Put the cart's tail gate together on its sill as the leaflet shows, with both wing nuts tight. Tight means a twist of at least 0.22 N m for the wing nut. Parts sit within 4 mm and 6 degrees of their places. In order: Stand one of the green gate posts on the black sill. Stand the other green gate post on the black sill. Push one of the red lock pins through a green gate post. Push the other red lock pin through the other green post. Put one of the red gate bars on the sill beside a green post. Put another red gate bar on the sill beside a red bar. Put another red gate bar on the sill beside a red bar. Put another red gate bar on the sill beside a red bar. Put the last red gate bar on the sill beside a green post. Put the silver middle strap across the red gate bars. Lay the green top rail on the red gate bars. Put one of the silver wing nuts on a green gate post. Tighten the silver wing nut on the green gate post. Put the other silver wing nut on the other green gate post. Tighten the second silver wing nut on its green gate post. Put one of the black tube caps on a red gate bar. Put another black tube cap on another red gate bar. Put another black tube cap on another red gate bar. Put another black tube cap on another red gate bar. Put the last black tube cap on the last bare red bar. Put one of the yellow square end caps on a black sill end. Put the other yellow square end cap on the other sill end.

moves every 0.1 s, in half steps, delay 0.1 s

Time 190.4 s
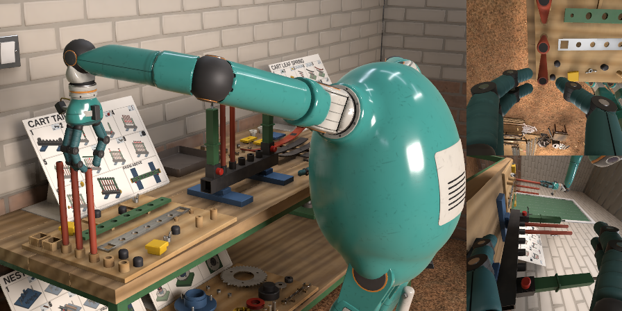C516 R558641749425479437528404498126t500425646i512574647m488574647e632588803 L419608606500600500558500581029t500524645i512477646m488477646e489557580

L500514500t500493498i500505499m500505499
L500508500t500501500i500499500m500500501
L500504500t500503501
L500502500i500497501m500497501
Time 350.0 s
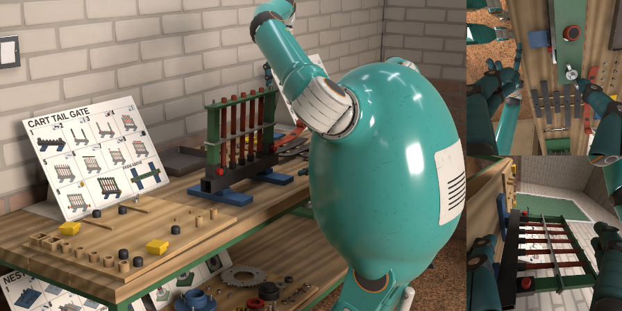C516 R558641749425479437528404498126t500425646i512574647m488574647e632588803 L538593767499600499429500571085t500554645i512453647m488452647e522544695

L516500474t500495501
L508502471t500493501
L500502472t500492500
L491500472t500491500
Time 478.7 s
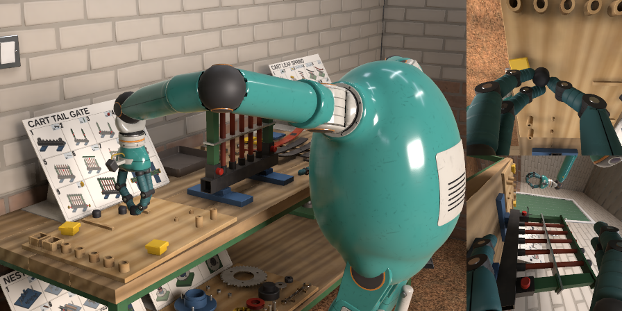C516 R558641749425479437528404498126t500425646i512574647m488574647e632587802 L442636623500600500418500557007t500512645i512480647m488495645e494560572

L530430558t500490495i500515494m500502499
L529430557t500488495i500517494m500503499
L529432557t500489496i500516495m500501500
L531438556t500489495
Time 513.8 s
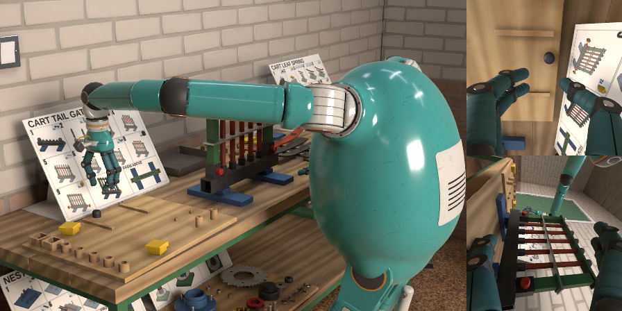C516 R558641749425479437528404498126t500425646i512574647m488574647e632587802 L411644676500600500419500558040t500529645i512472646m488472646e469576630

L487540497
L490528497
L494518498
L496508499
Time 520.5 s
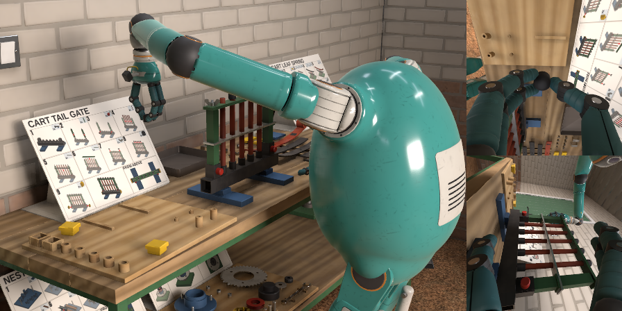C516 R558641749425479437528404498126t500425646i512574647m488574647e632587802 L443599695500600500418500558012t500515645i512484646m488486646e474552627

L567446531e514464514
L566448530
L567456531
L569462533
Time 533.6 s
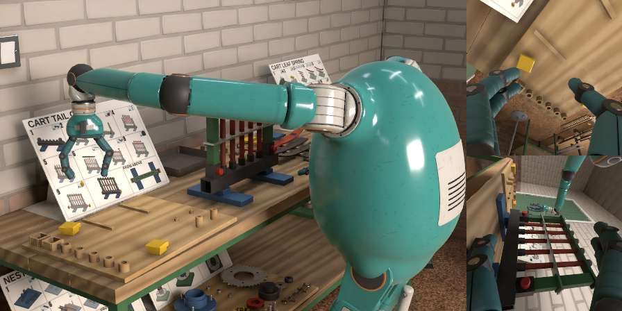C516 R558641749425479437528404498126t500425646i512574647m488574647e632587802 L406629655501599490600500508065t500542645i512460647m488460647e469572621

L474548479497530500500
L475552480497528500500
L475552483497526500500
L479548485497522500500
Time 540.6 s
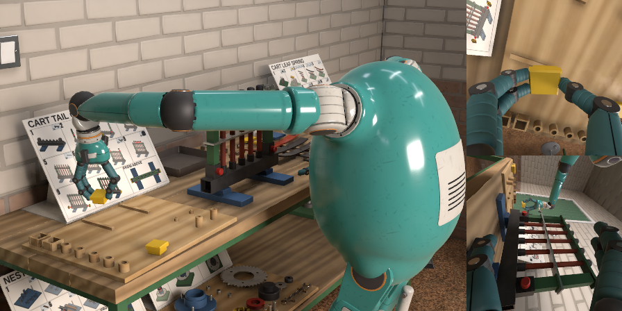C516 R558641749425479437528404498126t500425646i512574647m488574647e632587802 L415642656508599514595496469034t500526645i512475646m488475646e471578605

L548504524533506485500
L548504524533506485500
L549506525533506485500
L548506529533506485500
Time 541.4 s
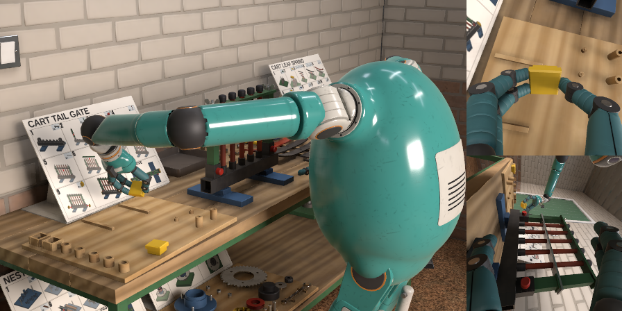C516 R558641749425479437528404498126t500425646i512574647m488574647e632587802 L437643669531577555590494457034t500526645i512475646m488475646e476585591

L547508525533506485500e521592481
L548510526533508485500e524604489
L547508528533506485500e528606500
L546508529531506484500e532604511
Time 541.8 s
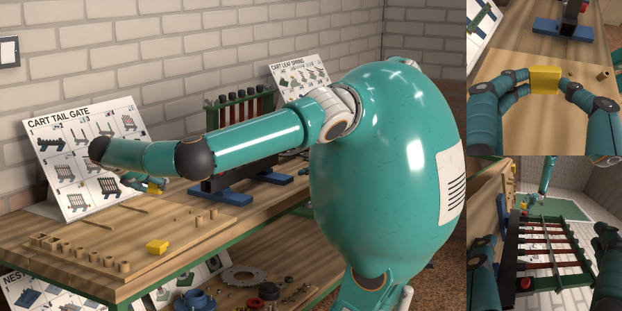C516 R558641749425479437528404498126t500425646i512574647m488574647e632587802 L447644675542558570587495451034t500526645i512475646m488475646e481603588

L543508530530506486500e535602521
L543520530529506487500e539604532
L542520531527504489500e544600541
L537522530524504489500e548598555
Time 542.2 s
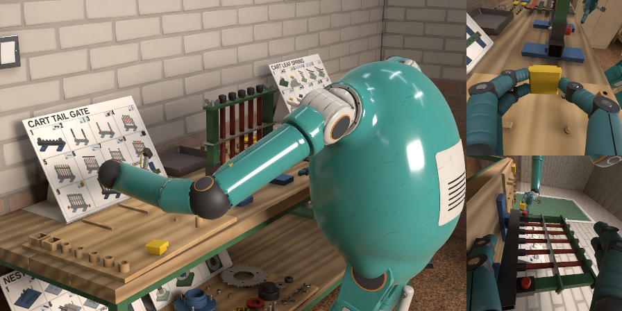C516 R558641749425479437528404499126t500425646i512574647m488574647e632587803 L457647682550536578585497447034t500526645i512475646m488475646e488626592

L536528529522504489500e553594571
L533530527518504491500e552580573
L528524526515504494500e547564575
L525522523508502496500e538546562
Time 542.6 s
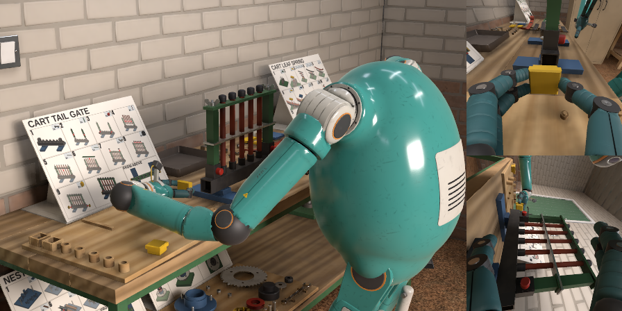C516 R558641749425479437528404498126t500425646i512574647m488574647e632587802 L465651688554519582583501445034t500526645i512475646m488475646e499645606

L521512522504502498500e526526541
L518508520
L513506516
L508502512
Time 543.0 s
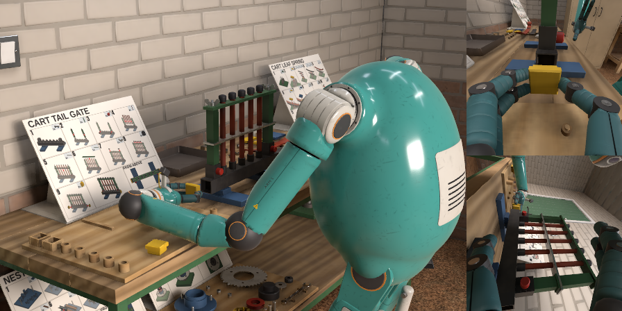C516 R558641749425479437528404498126t500425646i512574647m488574647e632587802 L470655693556514582582501443034t500526645i512475646m488475646e505652615

L505502509
hold
hold
hold
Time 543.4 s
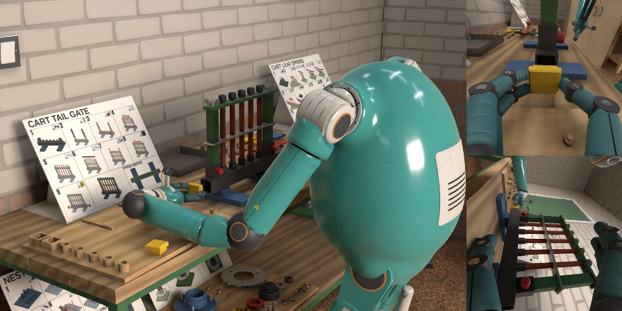C516 R558641749425479437528404498126t500425646i512574647m488574647e632587802 L471655695556514582582501443034t500526645i512475646m488475646e506653616

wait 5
L502500501
L505500504
L505502507
L506502508
L508498509
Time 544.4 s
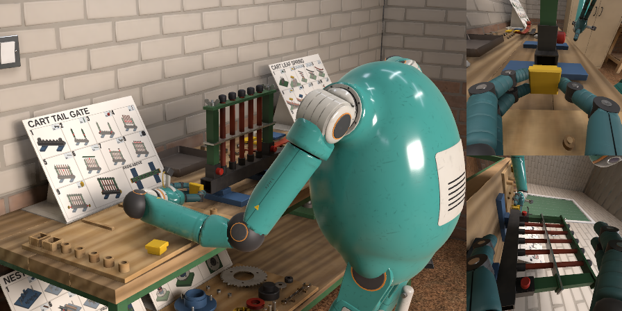C516 R558641749425479437528404498126t500425646i512574647m488574647e632587802 L472656695556514582582501443034t500526645i512475646m488475646e506653616

L508498509
L505500509
L508500509
L508498509
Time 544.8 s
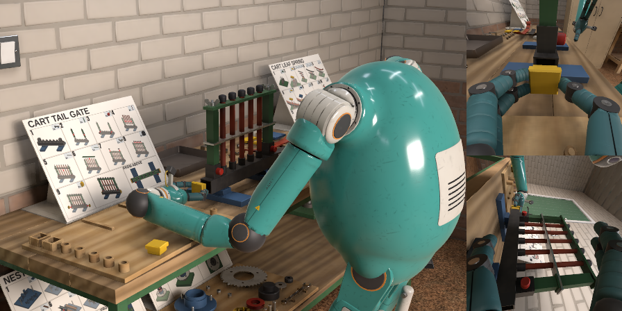C516 R558641749425479437528404498126t500425646i512574647m488574647e632587802 L473655697556514582582501443034t500526645i512475646m488475646e507654617

L506500508
L505500507
L503500505
L502500504
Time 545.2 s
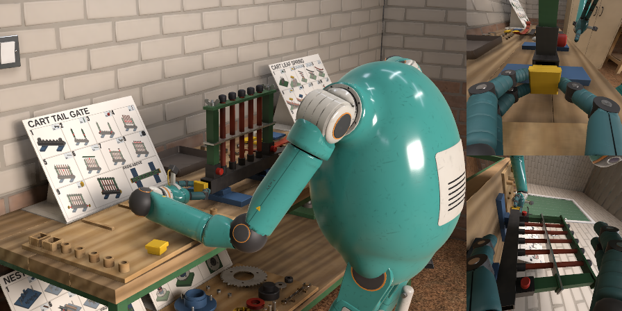C516 R558641749425479437528404498126t500425646i512574647m488574647e632587802 L475655699556514582582501443034t500526645i512475646m488475646e508654617

hold
L502498501
hold
hold
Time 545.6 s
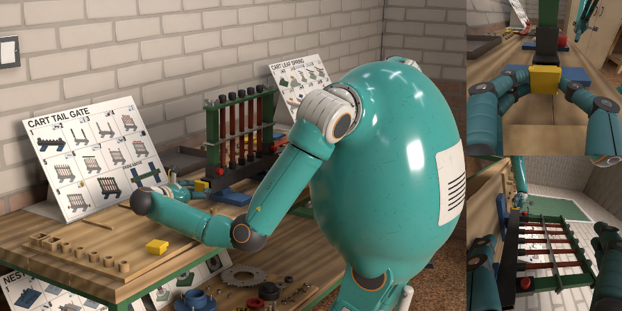C516 R558641749425479437528404498126t500425646i512574647m488574647e632587802 L475655700556514582582501443034t500526645i512475646m488475646e508654618

hold
L503502503
L506504505
L506502505
L503500505
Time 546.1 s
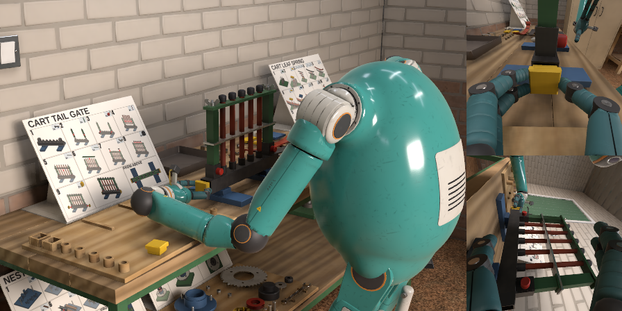C516 R558641749425479437528404498126t500425646i512574647m488574647e632587802 L476656700556514582582501443034t500526645i512475646m488475646e509655618

L503500505
L503500505
L505500507
L506500508
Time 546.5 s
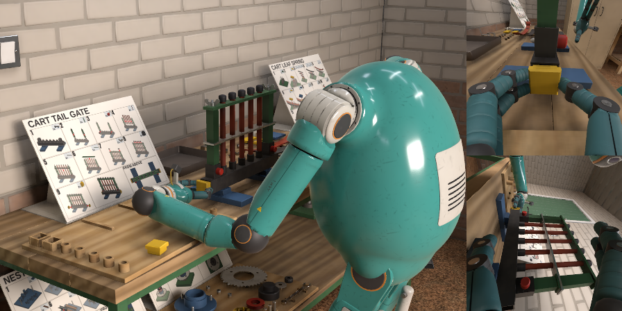C516 R558641749425479437528404498126t500425646i512574647m488574647e632587802 L476655701556514582582501443034t500526645i512475646m488475646e509655618

L508500509
L506498505
L505498504
L505500504
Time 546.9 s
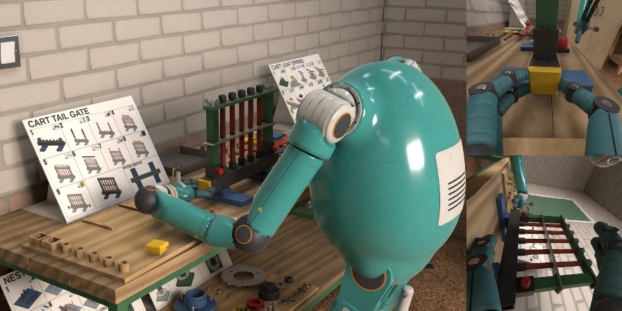C516 R558641749425479437528404498126t500425646i512574647m488574647e632587803 L478655703556514582582501443034t500526645i512475646m488475646e510655619

L505500507
L506500508
L506500508
L508500509e510506510
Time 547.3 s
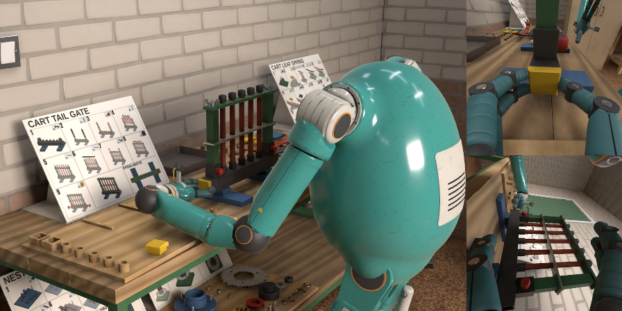C516 R557641749425479437528404498126t500425646i512574647m488574647e632587802 L478655703556514582583501443034t500526645i512474646m488475646e510656619

L510500510
hold
L510500510
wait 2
L505500507
L503500503t500486496i500511497m500512497
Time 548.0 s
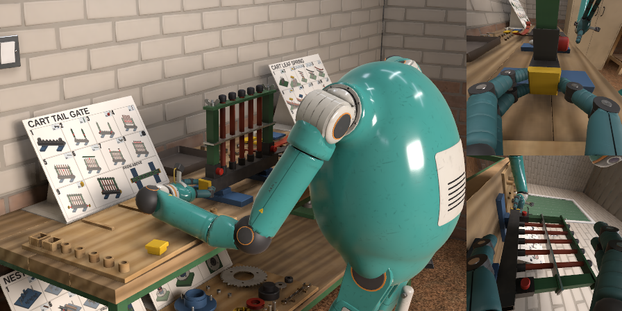C516 R557641749425479437528404498126t500425646i512574647m488574647e632587802 L478655703556514582583501444034t500525644i512474646m488474646e511656620

L503500503t500495499i500504499m500504499
Lt500501500i500499500m500499500
Lt500502500i500498500m500498500
Lt500503500i500497500m500497500
Lt500504500i500496500m500496500
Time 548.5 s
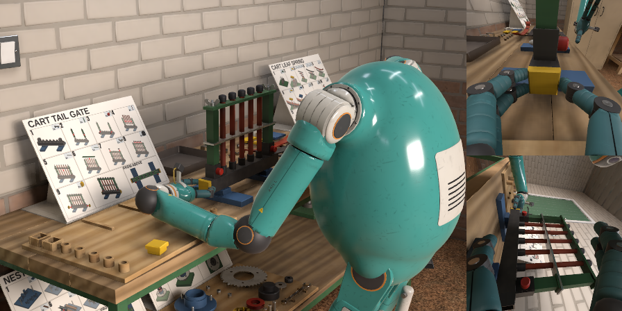C516 R558641749425479437528404498126t500425646i512574647m488574647e632587802 L478655703556514582582501443038t500527645i512472646m488472646e511656620

Lt500509500i500492500m500492500
Li500494500
Lt500506500m500495500
Lt500502501
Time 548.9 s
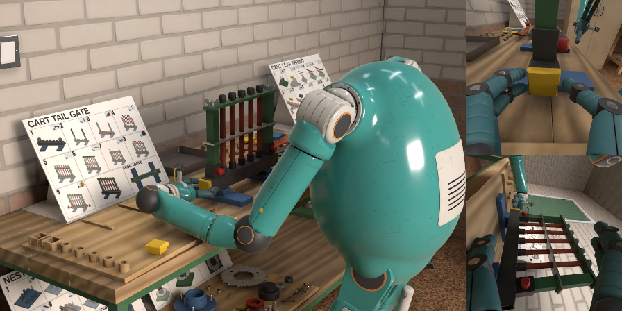C516 R558641749425479437528404498126t500425646i512574647m488574647e632587803 L479655704556514582582501443051t500534645i512466646m488466646e511656620

Lt500502501i500498500m500498500
L497498497
L494498492t500502500i500497500m500498500
L492496488
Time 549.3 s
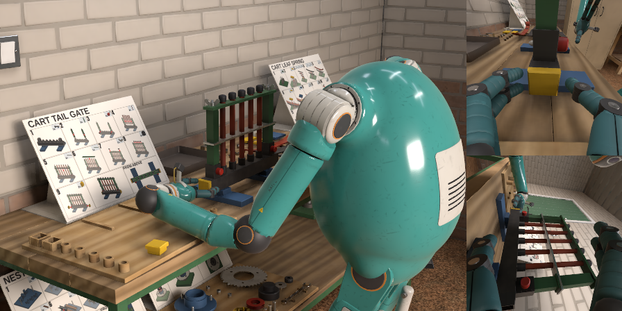C516 R558641749425479437528404498126t500425646i512574647m488574647e632587803 L478655703556514582582501443057t500538645i512464646m488463646e510656620

L489494486
L485490480500498500500
L482486475497496500500
L480480468493492502500
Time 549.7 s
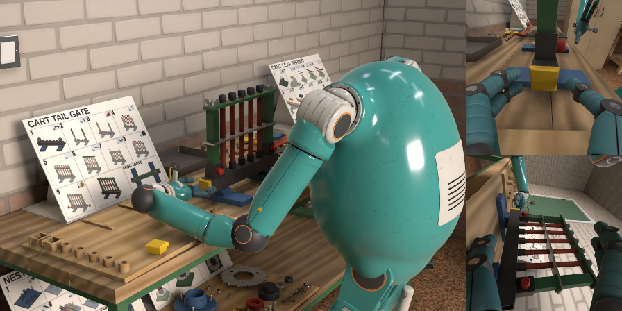C516 R558641749425479437528404498126t500425646i512574647m488574647e632587803 L475653699555515582583501444059t500539645i512462646m488462646e509655618

L478472464490490502500
L473466460486488504500
L470462460485484506500
L470464458482482506500
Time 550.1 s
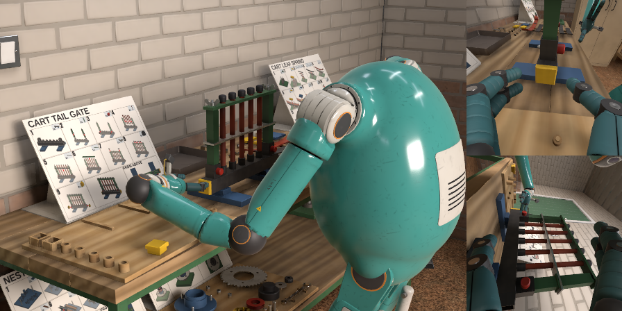C516 R558641749425479437528404498126t500425646i512574647m488574647e632587803 L470647691548523585587499451059t500539645i512462646m488462646e507653611

L468468454482482506500
L466470449482482506500e490480461
L466472447481480505500
L466476444479478506500
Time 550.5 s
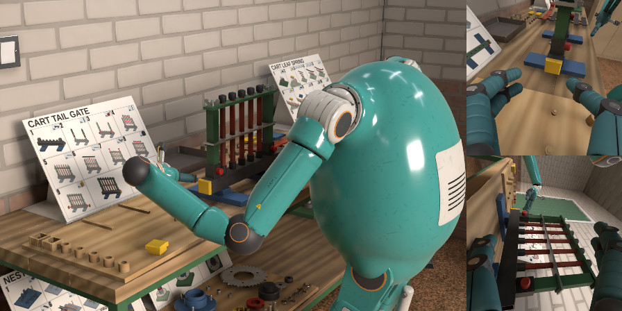C516 R558641749425479437528404498126t500425646i512574647m488574647e632587802 L462640681534537586593497464059t500539645i512462646m488462646e505649602

L466482441479478506500
L465482438479480506500
L465480438479480506500e494472459
L467480439478478508500
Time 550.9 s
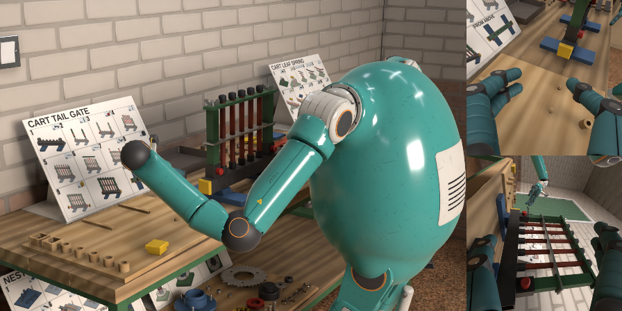C516 R558641749425479437528404498126t500425646i512574647m488574647e632587802 L454636668518552583598497480059t500539645i512462646m488462646e503642591

L467480442478480508500
L468480448481482505500
L473484454483484505500
L481490466489488504500
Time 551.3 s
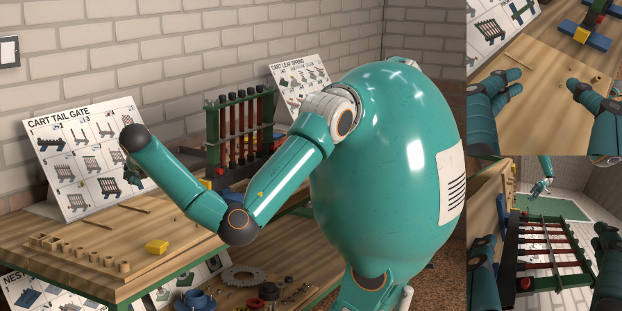C516 R558641749425479437528404498126t500425646i512574647m488574647e632587802 L447632656503565576600500495059t500539645i512462646m488462646e502635583

L490494481493492502500
L494498492
hold
L500500500
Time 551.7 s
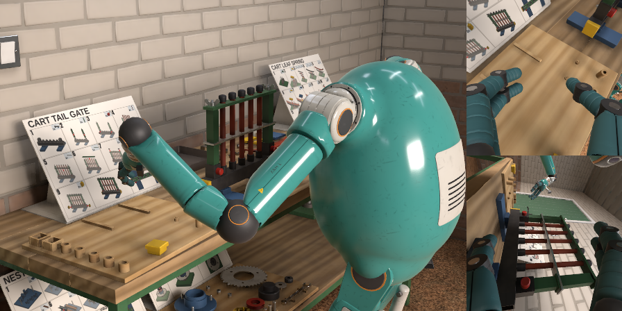C516 R558641749425479437528404498126t500425646i512574647m488574647e632587802 L445631652499568573600502500059t500539645i512462646m488462646e501632580

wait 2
B500502500
B499507500
B498512500
B498517500
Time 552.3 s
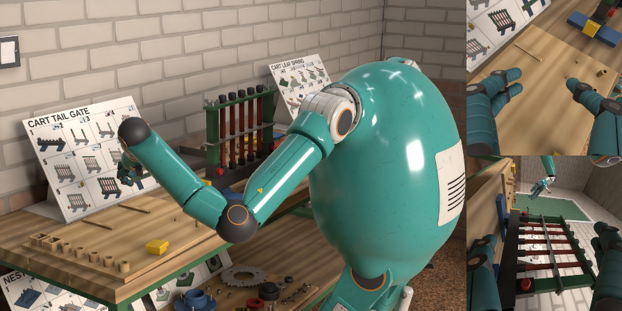C516 R557641748425479438528404499126t500425646i512574647m488574647e632587801 L444631650499568573600502500059t500539645i512462646m488462646e501632579

B498521500
B497525500
B496529500
B496532500
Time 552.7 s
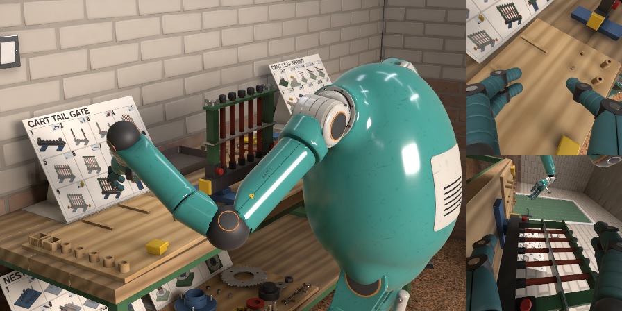C516 R552641739425479438528404499126t500425646i512574647m488574647e627587794 L439631642499568573600502500059t500539645i512462646m488462646e496632571

B496534499
B496535499
B495537500
B495537500
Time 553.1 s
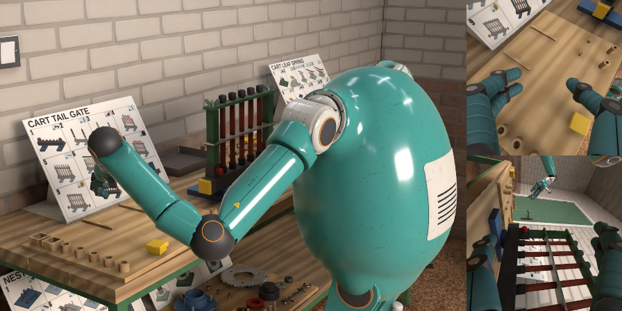C516 R544641726425479438528404498126t500425646i512574647m488574647e620587781 L431631629499568573600502500059t500539645i512462646m488462646e489632559

B496537500
B496536500
B496534500
B496531500
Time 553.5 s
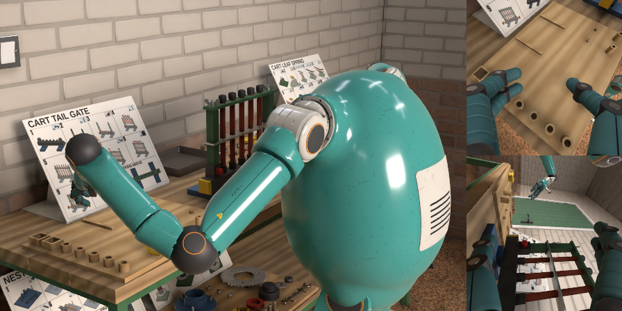C516 R536641711425479438528404498126t500425646i512574647m488574647e612587767 L423631614499568573600502500059t500539645i512462646m488462646e481632544

B496528500
B497525499
B498521499
B498517500
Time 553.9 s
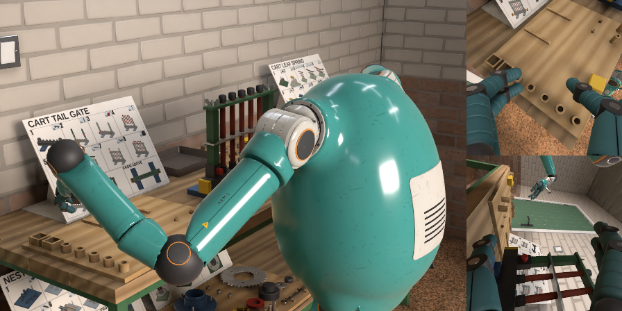C516 R531641701425479438528404498126t500425646i512574647m488574647e606587756 L417631604499568573600502500059t500539645i512462646m488462646e474632534

B498513500
B499508500
hold
hold
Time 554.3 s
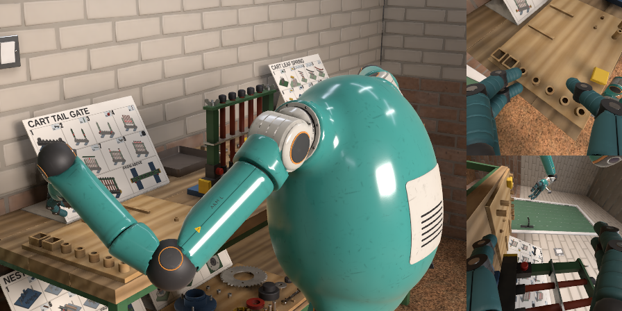C516 R528641697425479438528404498126t500425646i512574647m488574647e603587750 L415631600499568573600502500059t500539645i512462646m488462646e471632528

hold
hold
hold
R495496491507496501500t500501500i500499500m500499500
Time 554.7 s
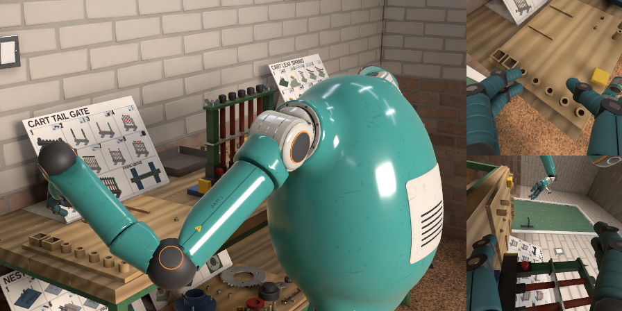C516 R528641697425479438528404498126t500425646i512574647m488574647e603587750 L415631600499568573600502500059t500539645i512462646m488462646e471632529

R490492481512492502500t500506502i500496501m500496501
R486490476514492501500t500502500i500498500m500498500
R486490473516490503500t500508503i500494502m500494502
R484490469517488501500t500500499i500499499m500499499
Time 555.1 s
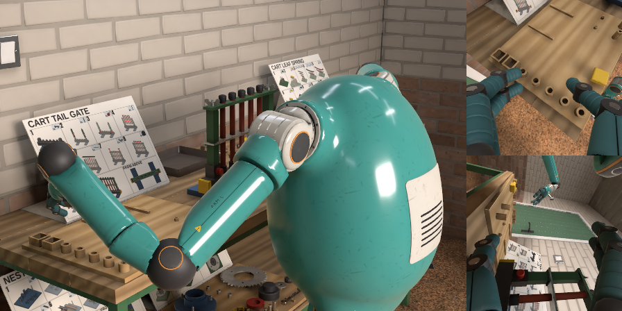C516 R526639693428484432529405491125t500429646i512571647m488571647e602585751 L415631600499568573600502500059t500539645i512462646m488462646e471632528

R482490468517488501500t500507502i500495502m500495502
R485488465520488501500t500498498i500500499m500500499
R485488462522488502500t500504501i500497501m500497501
R482488459523486503500t500514502i500488502m500488502e476476501
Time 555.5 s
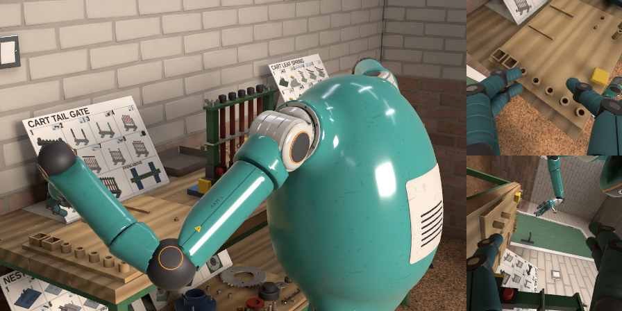C516 R523637685435493424532407481118t500432647i512567648m488567648e600582751 L415631600499568573600502500059t500539645i512462646m488462646e471632528

R479488460524486502500t500502499i500498499m500498499
R474488459524484502500t500499498
R474490456524484502500t500496497i500502498m500502498
R473490454527484501500t500500499i500499499m500499499
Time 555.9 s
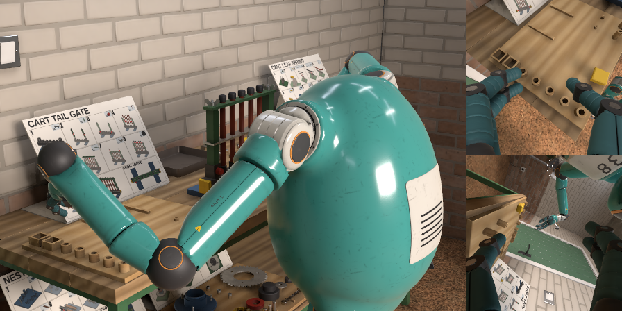C516 R518635676444506417537412468110t500436647i512563648m488563648e594576751 L415631600499568573600502500059t500539645i512462646m488462646e471632528

R471488456529484503500t500503500i500498500m500498500
R470490455529482503500t500516502i500488502m500488502
R468492454527482501500t500504499i500497499m500497499e434460490
R467492452529482503500t500501499i500498499m500498499
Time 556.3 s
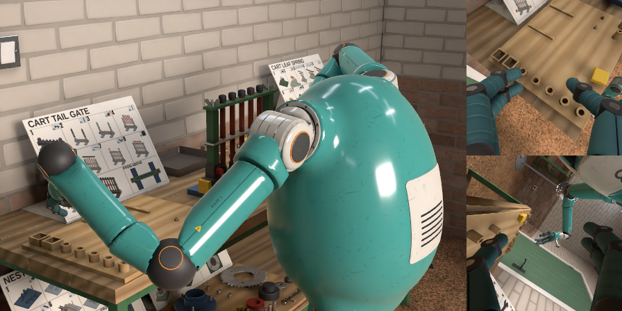C516 R512633666454523414543421456096t500444647i512558648m488558648e584571750 L415631600499568573600502500059t500539645i512462646m488462646e471632528

R467492452532482502500t500496498i500500498m500500498
R465490451532482502500t500500499i500497499m500497499
R465492451530482501500t500503500i500495500m500495500
R460496454529482503500t500505500i500495500m500495500
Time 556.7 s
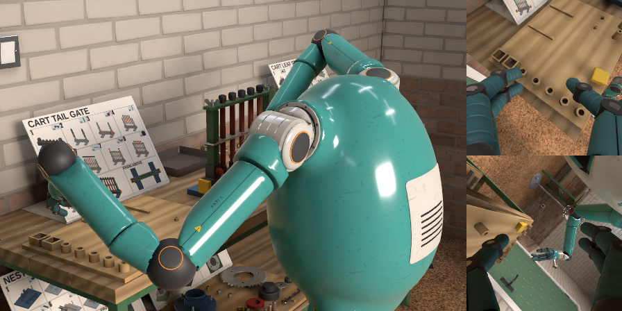C516 R505632655466542416552434446095t500443645i512555646m488555646e568560745 L415631600499568573600502500059t500539645i512462646m488462646e471632528

R456498456530482504500i500494500m500494500
R453498456532480502500t500503500i500495500m500495500
R452500458532480502500t500506500i500494500m500494500
R452502458530482504500t500503500
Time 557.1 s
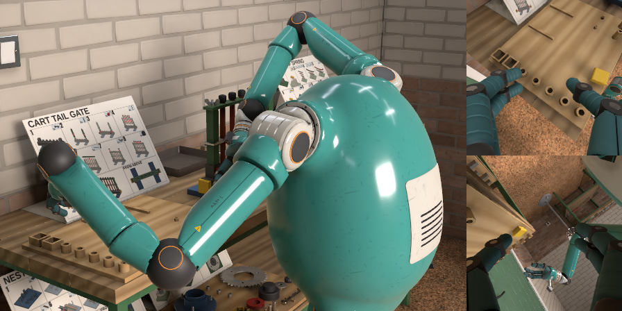C516 R495632646477560424561448441085t500447645i512549646m488549646e549546730 L415631600499568573600502500059t500539645i512462646m488462646e471632528

R453500459530482504500t500506500i500495500m500495500
R455500461529482503500t500502500i500496500m500496500
R453500459529484503500t500507500i500495500m500495500
R452502461529484503500t500503500i500496500m500496500e464464370
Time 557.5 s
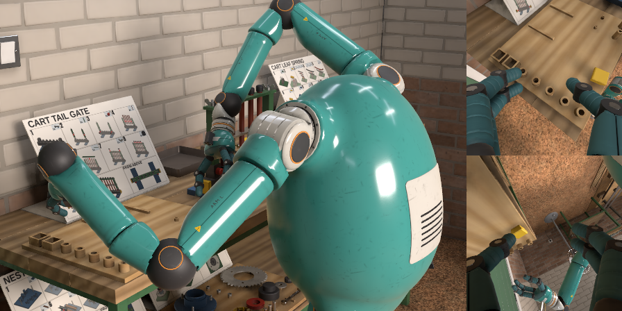C516 R485633637485575436571463440075t500452645i512544646m488544646e535533706 L415631600499568573600502500059t500539645i512462646m488462646e471632528

R452506464529484503500t500503500
R454508465527484504500t500503500
R454508468526484503500t500508500i500494500m500494500
R454510471524486502500t500503500i500499500m500499500
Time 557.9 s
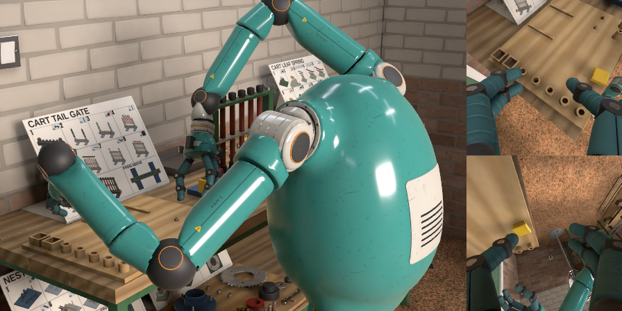C516 R475634629490587452579477443067t500457645i512541646m488541646e528528679 L415631600499568573600502500059t500539645i512462646m488462646e471632528

R456516472524486502500
R459524472523486503500
R462530474520486504500
R463534475520488504500e480546448
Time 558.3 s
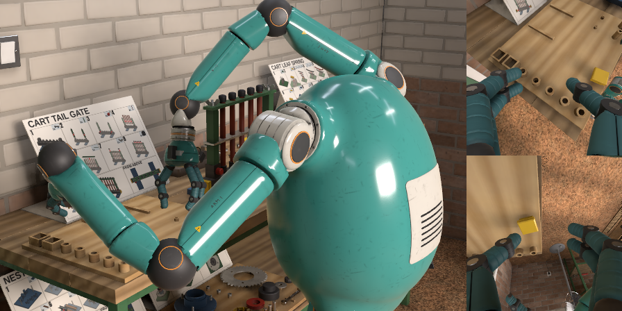C516 R466639623494594467585488449063t500459645i512539646m488539646e524533659 L415631600499568573600502500059t500539645i512462646m488462646e471632528

R462536480519490502500
R467536481517490501500e481554466
R468536479516490503500e483554473
R472536480515490504500e484556479
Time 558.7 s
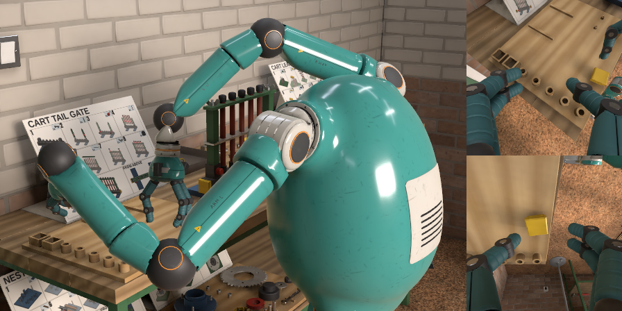C516 R458647619495598480589496455063t500459645i512540646m488540646e520544649 L415631600499568573600502500059t500539645i512462646m488462646e471632528

R477536484513492503500
R485518490509496502500
hold
R497500500
